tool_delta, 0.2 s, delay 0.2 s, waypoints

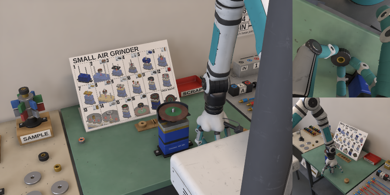R 190 742 857, 0 100 -1, -99 0 17, 31, tips 0 -22 146, 89 -29 145, 13 20 146, -15 21 146, -89 -29 145. Base. Camera 775, -3 53 85, 100 5 0

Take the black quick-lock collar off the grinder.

R500500520500498499484t500530479i501499500m486480486r516474481l501500500 B500500500
